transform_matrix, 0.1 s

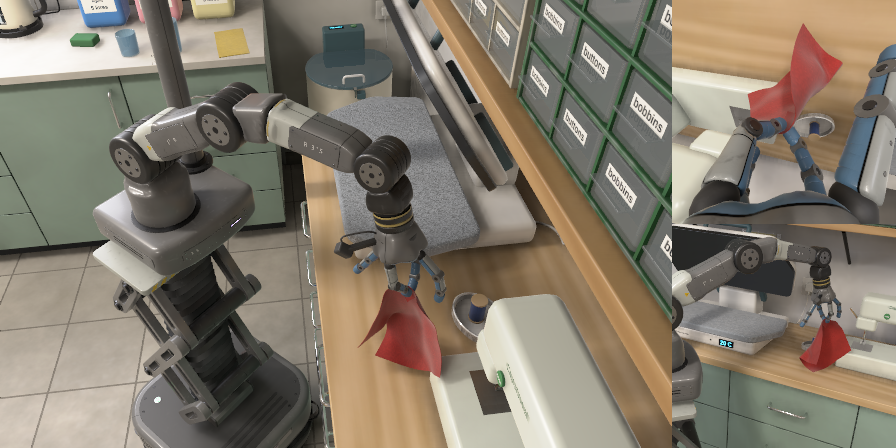R 590 67 192, 27 -3 -96, -6 100 -4, 0, tips 0 -5 122, 100 0 105, 0 7 122, -52 0 123. Camera 898 -470 897, -48 56 -67, 78 62 -3
matrix: -0.959 -0.064 0.275 0.590 -0.073 0.997 -0.026 0.067 -0.272 -0.045 -0.961 0.192; gripper: 0.000; thumb: 0.000 -0.005 0.122; index: 0.100 0.000 0.105; middle: 0.000 0.007 0.122; ring: -0.052 0.000 0.123

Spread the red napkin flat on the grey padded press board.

matrix: -0.950 -0.084 0.301 0.590 -0.099 0.995 -0.032 0.078 -0.297 -0.060 -0.953 0.214; thumb: 0.000 -0.001 0.119; index: 0.099 0.000 0.106; middle: 0.000 -0.001 0.117; ring: -0.053 0.000 0.123
